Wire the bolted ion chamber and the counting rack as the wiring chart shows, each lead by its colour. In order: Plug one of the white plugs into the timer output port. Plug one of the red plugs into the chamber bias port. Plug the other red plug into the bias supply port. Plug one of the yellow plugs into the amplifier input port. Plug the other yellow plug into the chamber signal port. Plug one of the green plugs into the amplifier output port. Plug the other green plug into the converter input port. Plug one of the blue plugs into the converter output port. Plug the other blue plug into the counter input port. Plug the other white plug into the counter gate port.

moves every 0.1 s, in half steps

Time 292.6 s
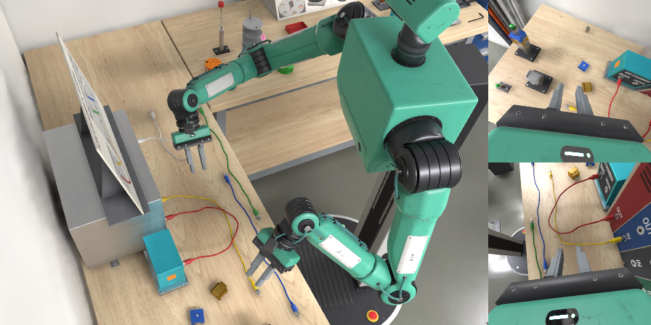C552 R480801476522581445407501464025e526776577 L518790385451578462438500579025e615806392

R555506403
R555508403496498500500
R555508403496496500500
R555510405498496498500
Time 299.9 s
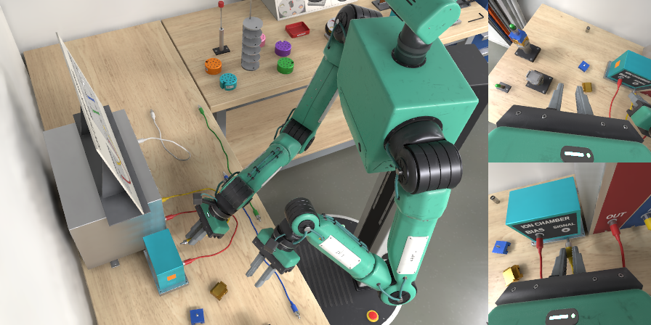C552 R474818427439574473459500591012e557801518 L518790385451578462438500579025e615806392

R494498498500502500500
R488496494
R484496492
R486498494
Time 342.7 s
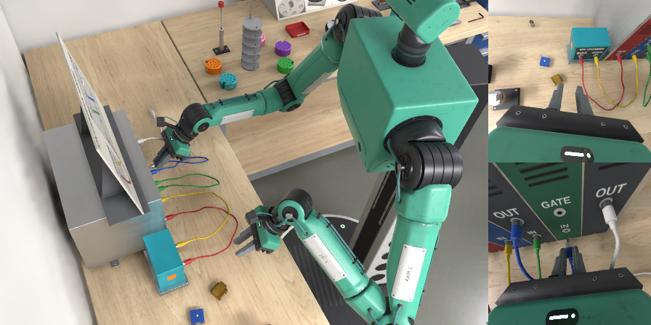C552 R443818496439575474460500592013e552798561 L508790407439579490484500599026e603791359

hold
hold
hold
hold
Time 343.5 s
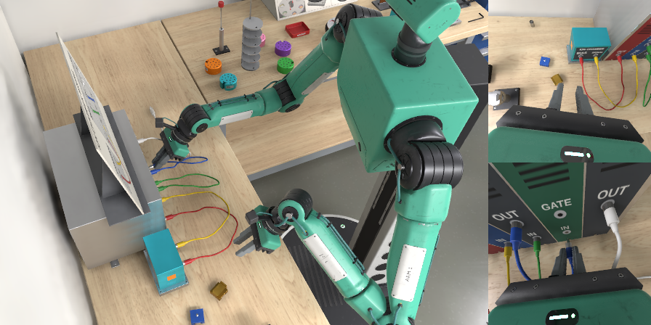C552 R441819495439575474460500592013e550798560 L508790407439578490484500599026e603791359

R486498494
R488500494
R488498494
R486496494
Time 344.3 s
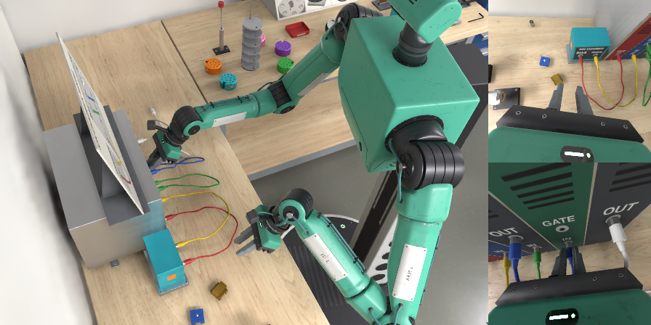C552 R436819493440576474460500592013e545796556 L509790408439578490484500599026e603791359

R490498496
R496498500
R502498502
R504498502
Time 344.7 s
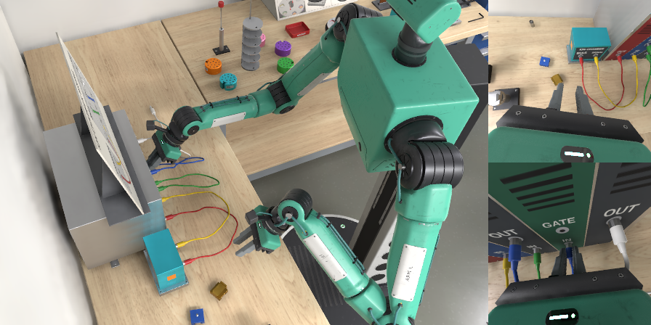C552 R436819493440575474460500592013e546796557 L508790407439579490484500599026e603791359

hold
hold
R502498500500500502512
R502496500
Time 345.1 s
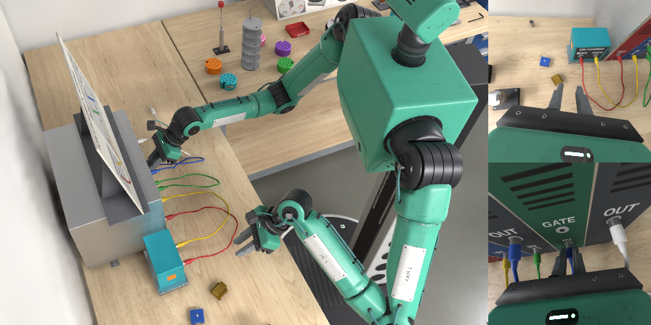C552 R436819493439575474460500592018e546797557 L508790407439579490484500599026e603791359

R508484502
R516466508
R527440521500510500500
R535420531500522500500
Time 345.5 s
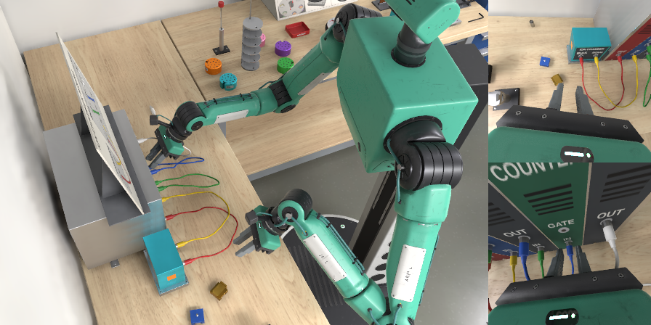C552 R439812495438575475463500593025e547797558 L508790407439579490484500599026e604791359

R539412539500530500500
R539412549500536500500
R534416559500540500500
R530422571500542500500
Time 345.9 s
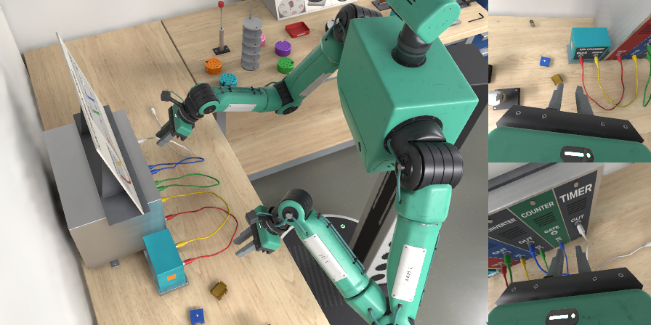C552 R446793505434574491487500599025e549798558 L508790407439579490484500599026e604791359

R522434585500540498500
R513448596500540498500
R501468606500542500500
R489490610500542500500
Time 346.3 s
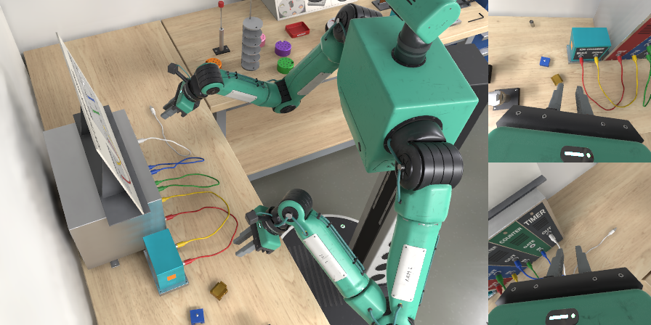C552 R449783524434575511516500599025e548797559 L508790407439578490484500599026e603791359

R477514605502540500500
R469534597502540500500
R466550587500540500500
R464562579500542500500
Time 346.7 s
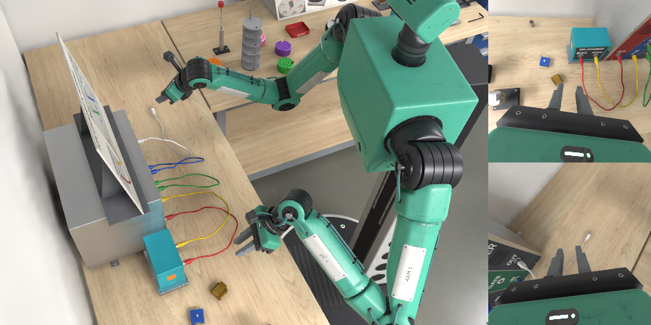C552 R443789545440575529544500590025e548797561 L508790407439579490484500599026e603791359

R464570569500540500500e490498492
R464576561500540500500e486496488
R467584555500540500500
R473590547500540500500
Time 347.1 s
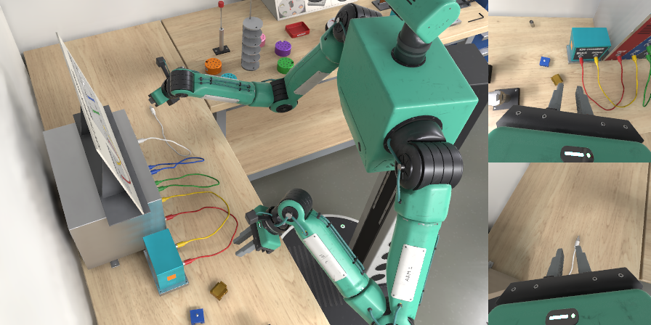C552 R435805558452575545569500573025e546796558 L508790407439578490484500599026e603791359

R479586537500540500500
R485578528500538502500
R496558518500534500500
R500536510500526500500
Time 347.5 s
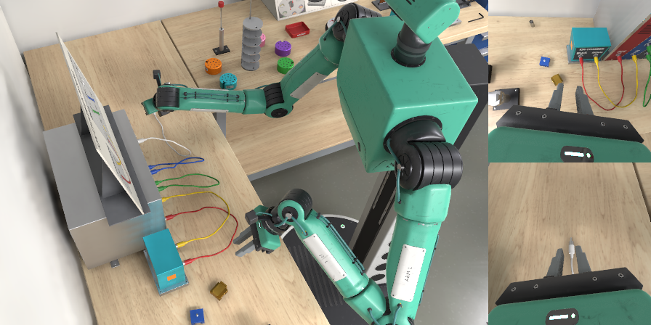C552 R432822565466575557586500551025e541795551 L508790407439579490484500599026e603791359

R502516504500516500500
hold
R502498500
hold
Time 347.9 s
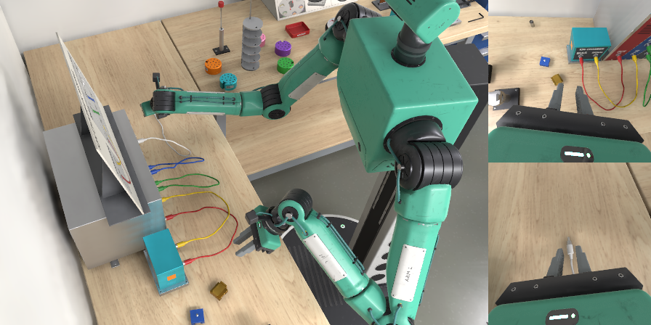C552 R432824565471575559589500545025e540794549 L508790407439578490484500599026e604791359

R502498502
R498502506
R496508512
R496518514
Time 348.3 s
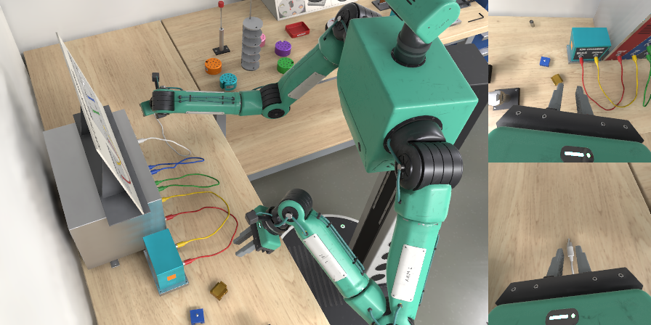C552 R431825567470575559589500545025e539794549 L508790407439579490484500599026e604791359

R496526512
R498522506
R500514502
hold
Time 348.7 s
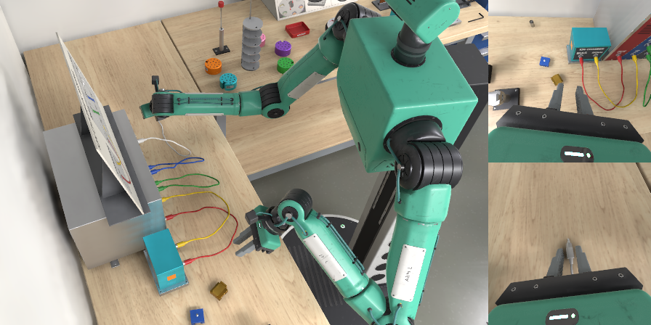C552 R430830568471575559589500545025e539794549 L508790407439579490484500599026e604791359

hold
R502500500500500502475
hold
R502500500500500500500
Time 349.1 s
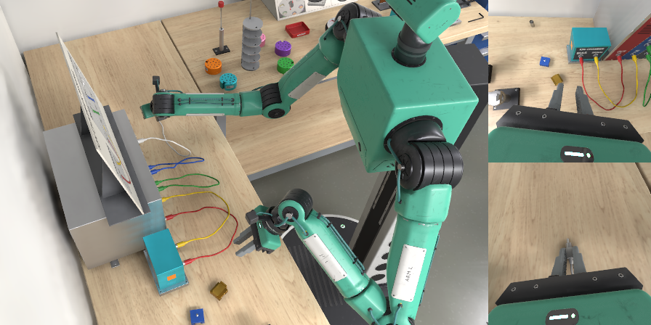C552 R430830568470574560589500545013e539794549 L508790407439578490484500599026e603791359

hold
hold
hold
R502486498500490500500
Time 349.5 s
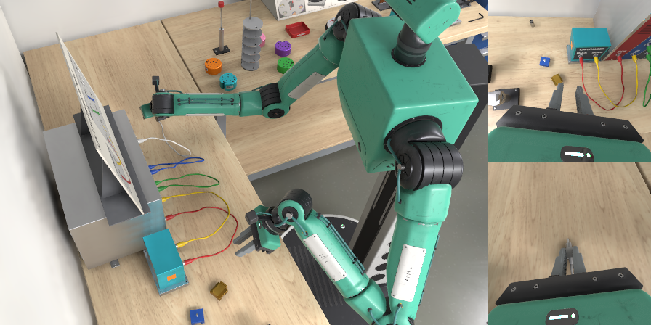C552 R430830568470575559589500545013e539794549 L508790407439579490484500599026e603791359

R502468496500478500500e517506526
R510442488500468502500e527510537
R521426477500462500500e533512537
R531424463500460500500
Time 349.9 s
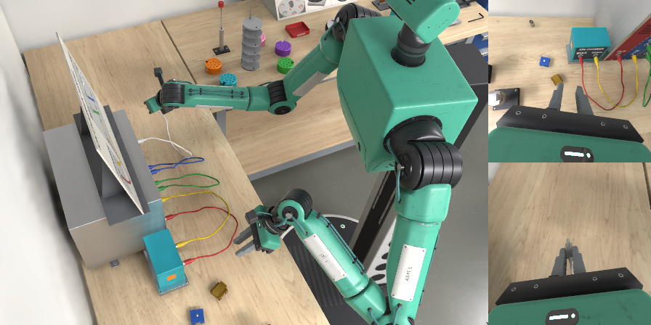C552 R433817564456575550575500566013e545796556 L508790407439578490484500599026e604791359

R535430453500460500500
R540438443500462500500
R542446437500462500500
R542452429500460500500
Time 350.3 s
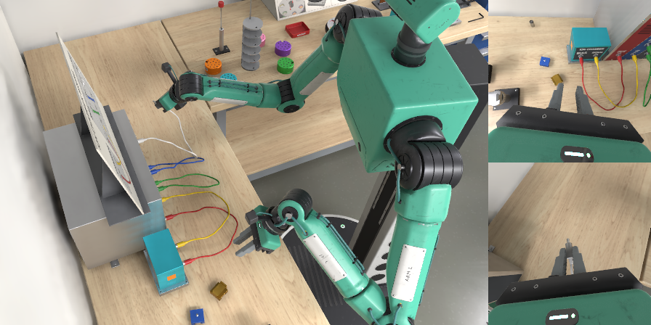C552 R441805551444575535553500585013e553799561 L508790407439579490484500599026e603791359

R542458425500460500500
R538464419500460500500e512502512
R534468415500460500500e508500510
R528474411500460500500e500498502
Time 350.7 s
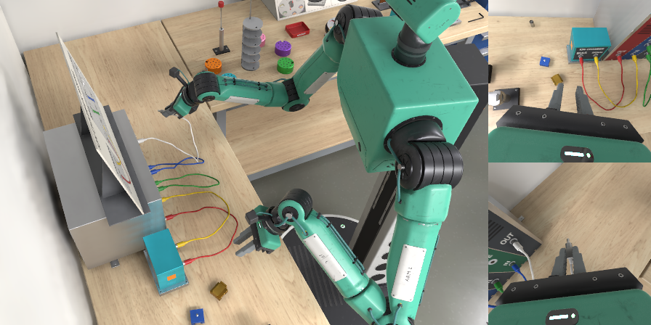C552 R449798534436575518526500596013e557800563 L508790407439578490484500599026e603791359

R524482407500460500500
R517490404500460500500
R509496404498460500500
R494504406498460500500
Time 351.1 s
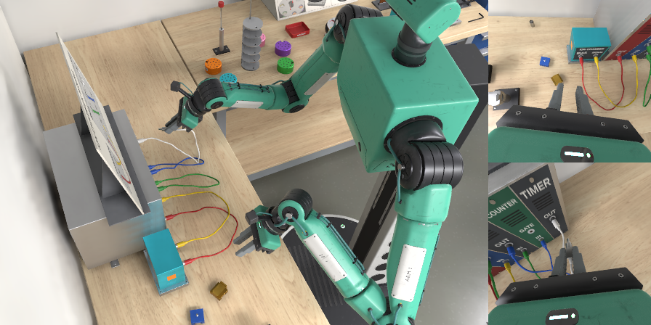C552 R451797513434575498497500600013e555800562 L508790407439579490484500599026e603791359

R484514410500460500500
R472524423500460500500
R466526439498462500500
R471522461498466500500
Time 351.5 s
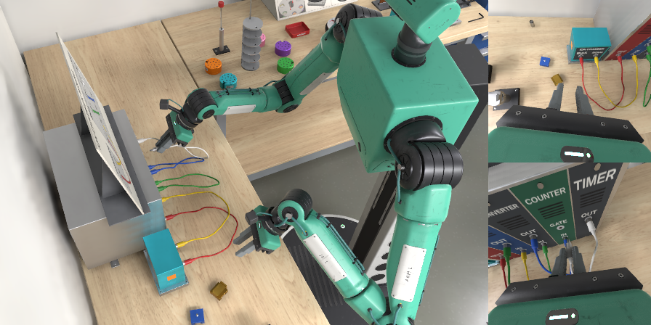C552 R445802498437575480469500595013e549798560 L508790407439579490484500599026e603791359

R481514479498472500500
R490506494500484500500
hold
hold
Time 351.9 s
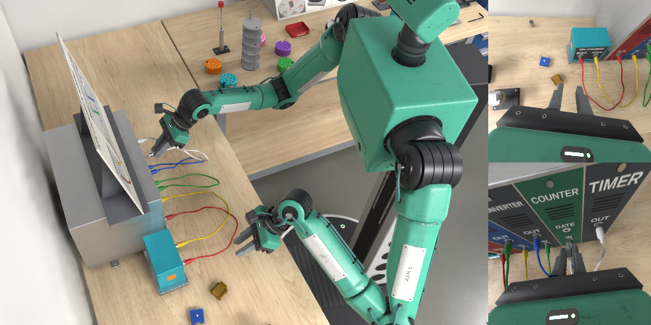C552 R443803496440575474460500591013e546796561 L508790407439578490484500599026e604791359

hold
R494498498498498500500
R486498494
R482498492500498500500
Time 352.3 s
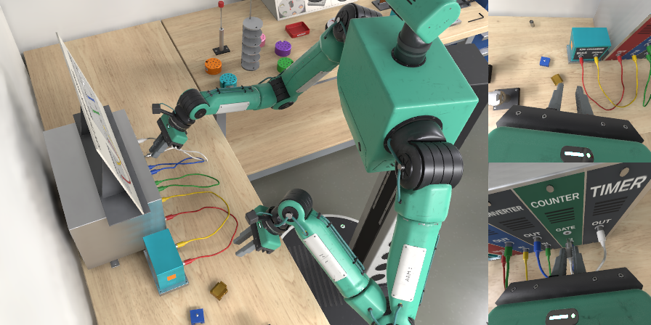C552 R441803495440575472459500591013e545795561 L508790407439579490484500599026e604791359

R484498492
R488498494
R488498496
R486496496
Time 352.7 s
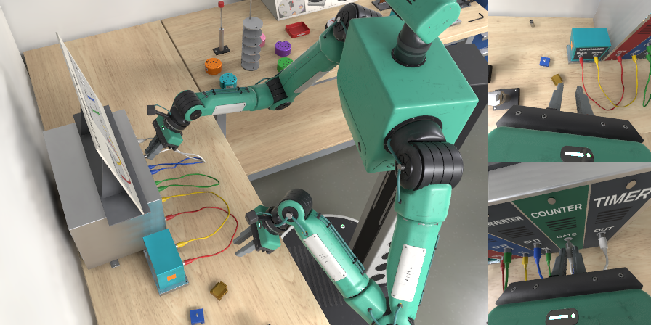C552 R438803494440575472458500591013e543794559 L508790407439578490484500599026e603791359

R484498494
R482498492
R480498489
hold
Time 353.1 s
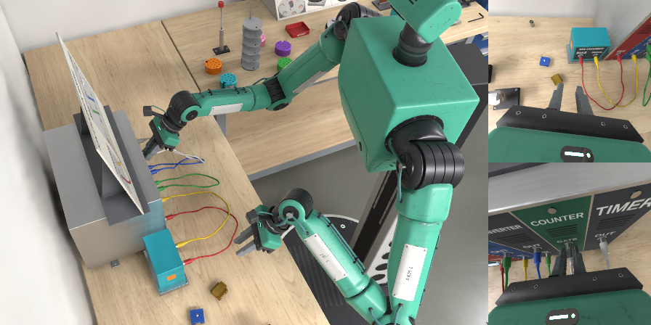C552 R436803493441576473458500591013e540793557 L508790408439578490484500599026e603791359

hold
R496498498
R502498500
R504498502
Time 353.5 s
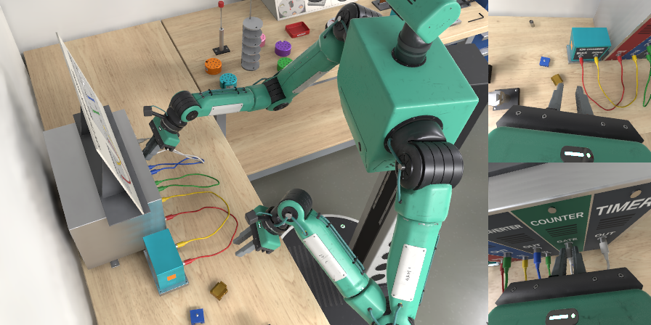C552 R436803493441576473458500591013e540793558 L508790407439579490484500599026e603791359

hold
R504498500
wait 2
R502498500500500500512
R504496500
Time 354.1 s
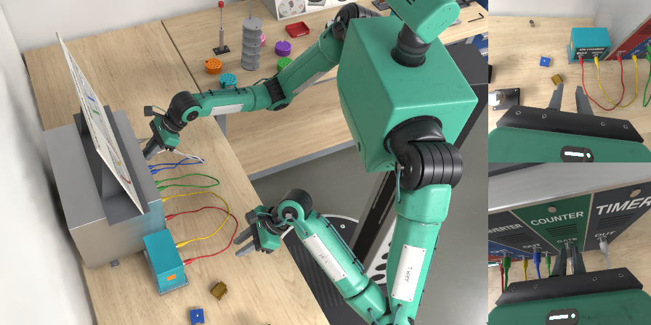C552 R436803493440575473459500591013e541794558 L508790407439579490484500599026e604791359

R512486504
R526472511
R547448523
R565432536500498502539
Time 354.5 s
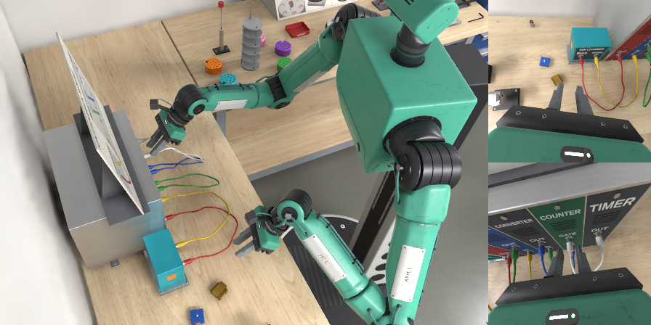C552 R442796496440575473458500591035e543794561 L508790407439578490484500599026e604791359

R565430542
R563434546
R557440546
R551446541
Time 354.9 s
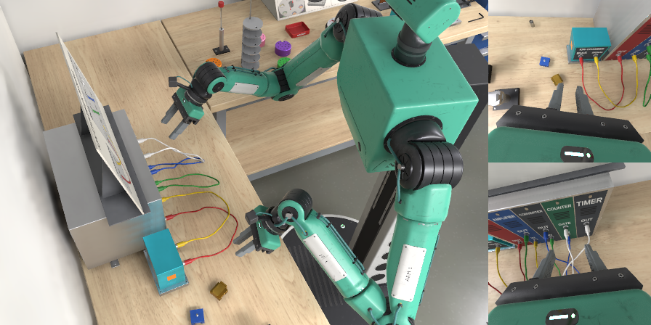C552 R455783505440575472458500591060e547794569 L508790407439579490484500599026e604791359

R539458531
R525474521
R512488510
hold
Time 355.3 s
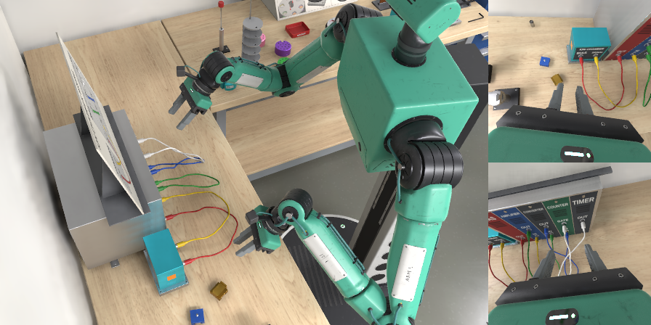C552 R459778509440575472458500591060e548793574 L508790407439579490484500599026e603791359

hold
hold
R490494492500500498465
R476492481
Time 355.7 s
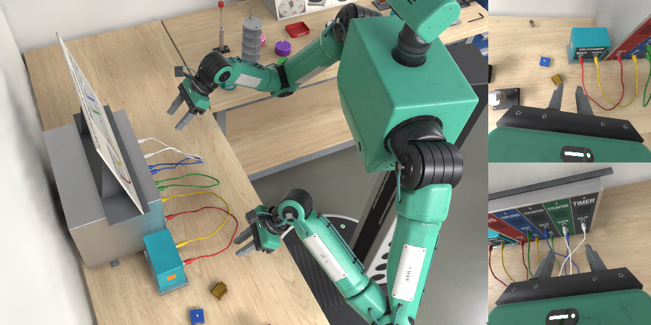C552 R457778507441576472458500591060e547792573 L508790407439578490484500599026e603791359

R455492465
R439500454502502498500
R437520452
R441542458
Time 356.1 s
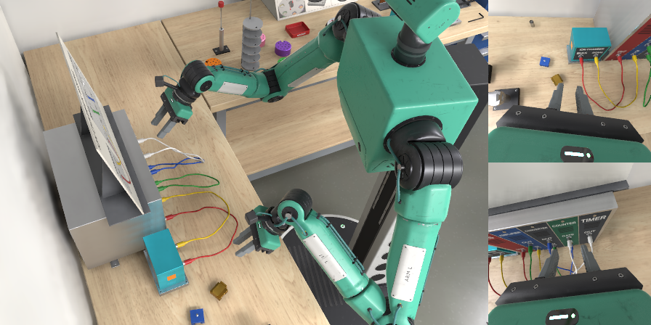C552 R445781498442577474459500591035e537790564 L508790407439579490484500599026e603791359

R457558471500500500500
R472564481500502498500
R486552492
R494532498
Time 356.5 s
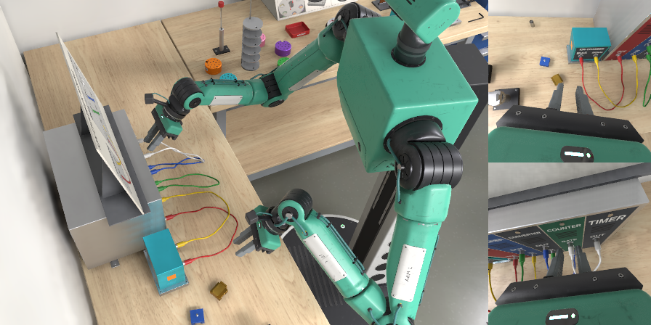C552 R439793494442578474459500591025e537791559 L508790407439579490484500599026e604791359

R498516500
hold
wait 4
R502496504
hold
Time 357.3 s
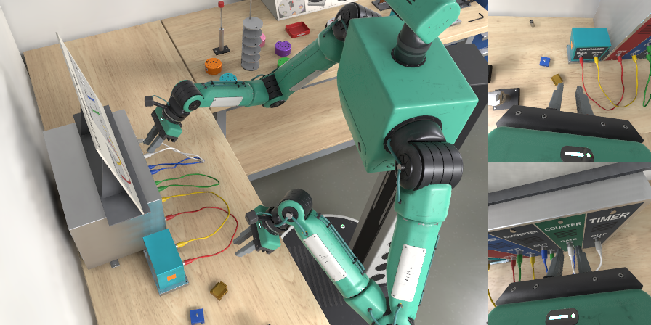C552 R438794494442577474459500591025e538791559 L508790407439579490484500599026e604791359

hold
hold
R498508498
R492518498
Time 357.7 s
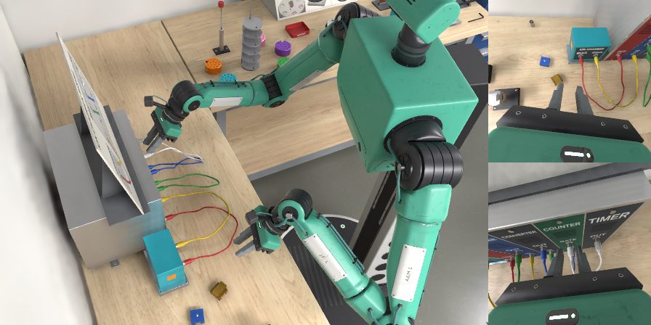C552 R438795494442577474459500591025e538791559 L508790407439578490484500599026e604791359

R490532496
R492542498
R496536498
R500522500
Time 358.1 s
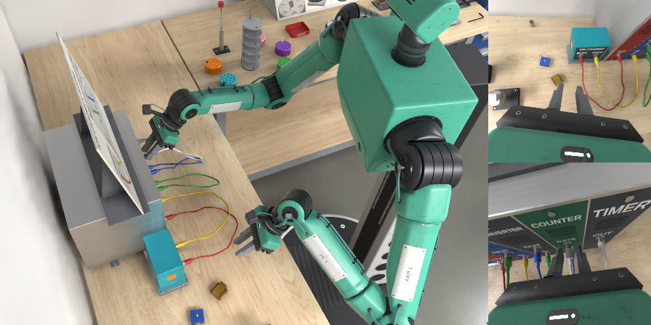C552 R436803494442577474459500591025e539792558 L508790407439579490484500599026e604791359

hold
hold
R502498502
R502498502500500500475
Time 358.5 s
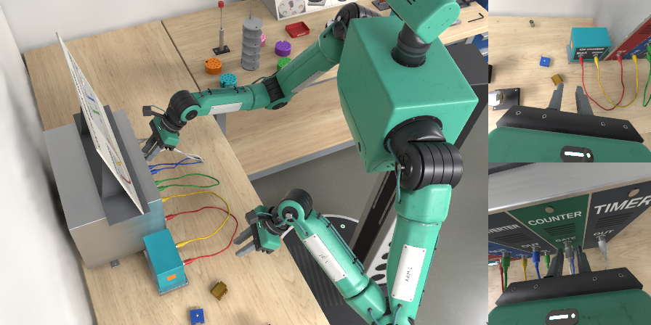C552 R436804494442578474459500591022e540793558 L508790407439578490484500599026e604791359

hold
hold
R500498504500500500500
hold
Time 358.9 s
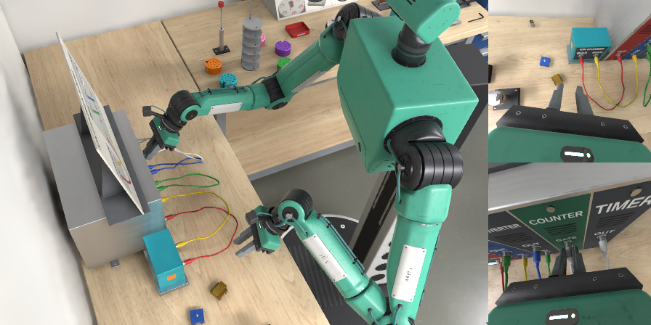C552 R436804493443578474459500591013e540793558 L508790407439578490484500599026e604791359

hold
R498498502
R494498500
R488498498
R484498496
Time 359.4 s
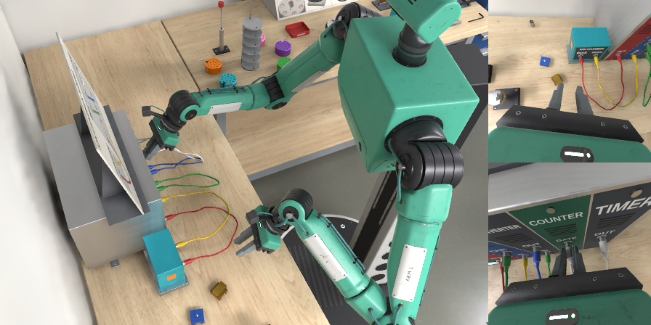C552 R436804493443578474459500591013e539792558 L509790407439578490484500599026e603791359

hold
hold
R496498502
R502498506
